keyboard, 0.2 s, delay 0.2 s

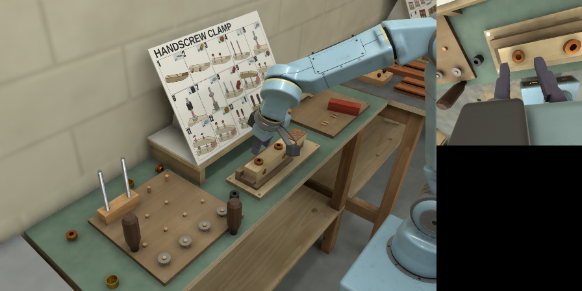R 98 558 792, -21 96 18, 66 0 75, 35. Base. Camera 665, 0 57 82, 100 0 0

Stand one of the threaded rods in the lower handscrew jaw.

B 0 25 0.0
